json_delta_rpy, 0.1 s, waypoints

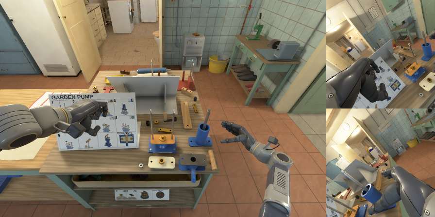R 575 -293 135, 31 93 -20, 95 -32 3, 96, tips 15 -12 123, 21 106 124, 4 106 126, -13 106 122, -28 104 102. L 458 207 330, 25 -18 -95, -92 26 -29, 20, tips 17 -23 106, 17 -72 108, 6 -43 74, -10 -40 66, -21 -39 60. Base. Head 0 43. Camera 116 0 717, 73 0 -68, 0 -100 0

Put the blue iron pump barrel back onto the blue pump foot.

{"right": {"position": {"x": -3.4, "y": 3.1, "z": -14.7}, "rotation": {"roll": 5.6, "pitch": -0.2, "yaw": -2.0}, "thumb": {"thumb_x": 0.0, "thumb_y": -0.3, "thumb_z": 0.6}, "index": {"index_x": -0.1, "index_y": 0.0, "index_z": 0.2}, "middle": {"middle_x": 0.7, "middle_y": -0.3, "middle_z": -0.1}, "ring": {"ring_x": 0.0, "ring_y": 0.2, "ring_z": 0.0}, "little": {"little_x": 0.0, "little_y": 0.4, "little_z": 0.6}}, "left": {"position": {"x": -0.2, "y": 0.1, "z": -0.1}, "rotation": {"roll": 0.2, "pitch": -0.2, "yaw": 0.5}, "thumb": {"thumb_x": -1.0, "thumb_y": 1.5, "thumb_z": 0.1}, "index": {"index_x": 0.0, "index_y": 0.2, "index_z": 0.1}, "middle": {"middle_x": 0.0, "middle_y": 0.0, "middle_z": 0.1}, "ring": {"ring_x": 0.0, "ring_y": 0.0, "ring_z": 0.1}, "little": {"little_x": 0.2, "little_y": 0.0, "little_z": 0.1}}, "base": {"forward": 0.3, "left": 0.3, "turn_left": 0.0}, "head": {"pan": -0.3, "tilt": -0.1}}
